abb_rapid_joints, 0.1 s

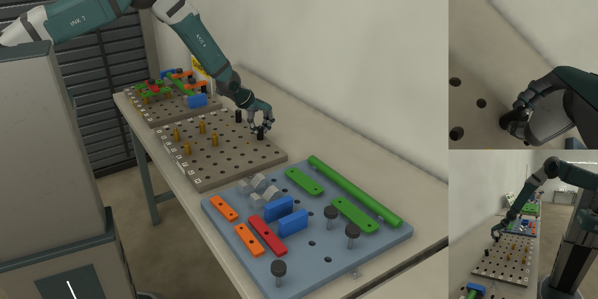R joints 83 65 84 -7 -1, 154 -648 914, -1 -2 -100, 14 -99 2, 16, tips 15 32 124, 24 63 125, 6 62 125. Torso joints 814. Base. Camera -820 -213 1529, 80 -25 -54, -33 -94 -6
MoveAbsJ [83.0,65.2,84.1,-7.3,-1.3], vmax, fine, tool0;
g_MoveTo 15.8;
Set_thumb [15.0,31.6,123.6];
Set_index [23.6,63.3,124.9];
Set_middle [6.4,61.5,125.4];
Set_torso [813.6];
Set_base [0.0,0.0,0.0];

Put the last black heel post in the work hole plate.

MoveAbsJ [83.1,65.1,84.1,-7.3,-1.4], vmax, fine, tool0;
g_MoveTo 0.5;
Set_thumb [16.0,44.6,119.6];
Set_index [22.6,56.3,122.9];
Set_middle [6.3,54.5,122.4];
